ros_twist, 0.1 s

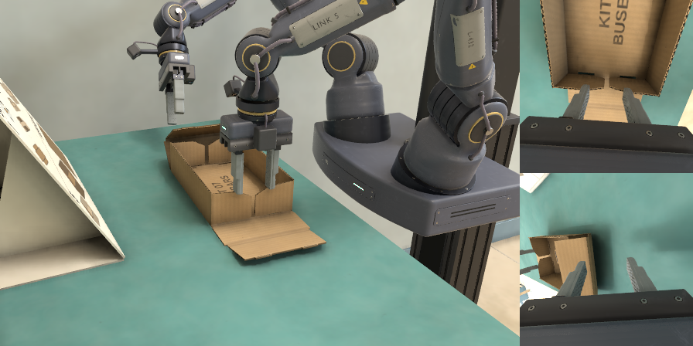R 497 -195 962, 15 61 -77, 1 -79 -62, 59. L 462 162 951, 1 0 -100, -100 -1 -1, 49. Base. Camera 823 981 1380, -37 -83 -42, -92 40 4

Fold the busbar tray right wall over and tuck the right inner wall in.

right_twist: {linear: {x: -0.002, y: 0.074, z: -0.020}, angular: {x: 0.11, y: -0.07, z: -0.13}}
right_gripper: {position: 0.059}
left_twist: {linear: {x: 0.000, y: 0.000, z: 0.000}, angular: {x: 0.00, y: 0.00, z: 0.00}}
left_gripper: {position: 0.050}
cmd_vel: {linear: {x: 0.000, y: 0.000}, angular: {z: 0.00}}
